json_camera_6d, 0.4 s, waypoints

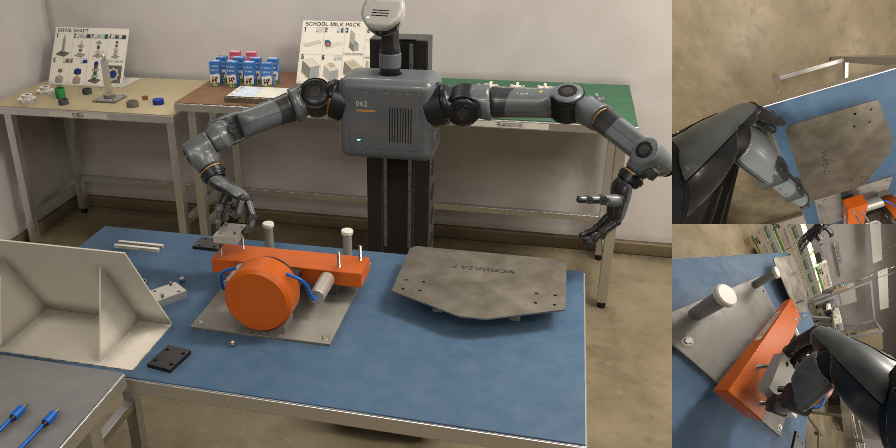R -259 12 2032, -7 100 -3, 97 6 -25, 54, tips 16 8 124, 26 78 125, 6 79 125, -14 43 56. L 617 -10 1979, -95 32 -2, -29 -86 -43, 96, tips 17 13 122, 29 -106 123, 6 -107 125, -18 -107 121. Base. Camera 990, -3 -91 -41
{"right": {"position": [-0.259, 0.012, 2.032], "rotation": [0.252, 0.049, 0.966, 0.965, 0.057, -0.255], "gripper": 0.054, "thumb": [0.016, 0.008, 0.124], "index": [0.026, 0.078, 0.125], "middle": [0.006, 0.079, 0.125], "ring": [-0.014, 0.043, 0.056]}, "left": {"position": [0.617, -0.010, 1.979], "rotation": [0.153, 0.401, -0.903, -0.287, -0.857, -0.429], "gripper": 0.096, "thumb": [0.017, 0.013, 0.122], "index": [0.029, -0.106, 0.123], "middle": [0.006, -0.107, 0.125], "ring": [-0.018, -0.107, 0.121]}, "base": [0.000, 0.000, 0.000]}

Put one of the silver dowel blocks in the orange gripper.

{"right": {"position": [-0.258, 0.017, 2.036], "rotation": [0.251, 0.048, 0.967, 0.966, 0.058, -0.254], "gripper": 0.039, "thumb": [0.018, 0.040, 0.119], "index": [0.025, 0.064, 0.122], "middle": [0.006, 0.062, 0.120], "ring": [-0.013, 0.043, 0.056]}, "left": {"position": [0.617, -0.010, 1.979], "rotation": [0.153, 0.401, -0.903, -0.286, -0.857, -0.429], "gripper": 0.096, "thumb": [0.017, 0.013, 0.122], "index": [0.029, -0.106, 0.124], "middle": [0.006, -0.107, 0.125], "ring": [-0.018, -0.107, 0.121]}, "base": [0.000, 0.000, 0.000]}
